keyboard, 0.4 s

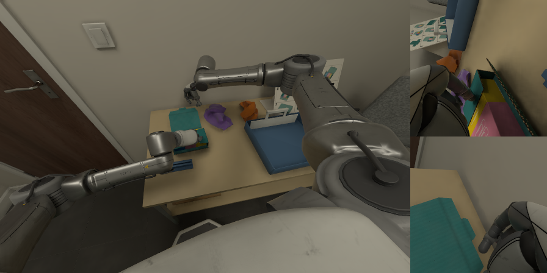R -65 482 624, 11 99 -10, -74 15 65, 23, tips 15 22 122, 17 76 124, 7 47 80, -11 43 72. L -79 546 422, -15 78 61, -96 3 -27, 73, tips 9 9 132, 16 -113 134, 7 -47 80, -11 -43 71. Base. Camera 593, 0 78 63, 100 0 0

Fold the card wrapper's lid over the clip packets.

R> a25 f25 w32 k4 q13 l6 index 0 4 1 L> a2 s1 x15
